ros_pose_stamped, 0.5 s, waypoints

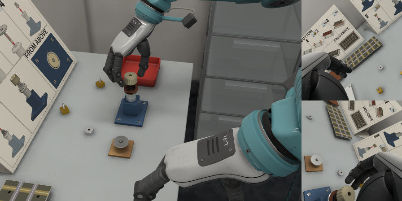R 511 -257 120, -1 -1 -100, 81 59 -1, 39, tips 15 20 124, 24 73 125, 6 73 125. L 387 135 228, 0 0 -100, -100 0 0, 96, tips 15 12 123, 21 -106 124, 4 -106 125. Base. Camera 427 378 614, 4 -75 -66, -100 -7 1
right_pose: {position: {x: 0.5106, y: -0.2575, z: 0.1204}, orientation: {x: -0.455, y: -0.891, z: 0.006, w: 0.002}}
right_gripper: {position: 0.0386}
right_thumb: {thumb_x: 0.0152, thumb_y: 0.0199, thumb_z: 0.1241}
right_index: {index_x: 0.0242, index_y: 0.0733, index_z: 0.1251}
right_middle: {middle_x: 0.0063, middle_y: 0.0735, middle_z: 0.1249}
left_pose: {position: {x: 0.3866, y: 0.1351, z: 0.2280}, orientation: {x: 0.707, y: -0.707, z: 0.000, w: 0.000}}
left_gripper: {position: 0.0960}
left_thumb: {thumb_x: 0.0152, thumb_y: 0.0120, thumb_z: 0.1231}
left_index: {index_x: 0.0212, index_y: -0.1057, index_z: 0.1242}
left_middle: {middle_x: 0.0041, middle_y: -0.1062, middle_z: 0.1253}
base: {forward: 0.0000, left: 0.0000, turn_left: 0.000}

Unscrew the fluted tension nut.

right_pose: {position: {x: 0.5111, y: -0.2566, z: 0.1199}, orientation: {x: -0.858, y: -0.513, z: 0.002, w: 0.000}}
right_gripper: {position: 0.0389}
right_thumb: {thumb_x: 0.0150, thumb_y: 0.0201, thumb_z: 0.1241}
right_index: {index_x: 0.0242, index_y: 0.0732, index_z: 0.1251}
right_middle: {middle_x: 0.0068, middle_y: 0.0737, middle_z: 0.1248}
left_pose: {position: {x: 0.3868, y: 0.1353, z: 0.2279}, orientation: {x: 0.707, y: -0.707, z: 0.000, w: 0.000}}
base: {forward: 0.0001, left: 0.0001, turn_left: 0.000}
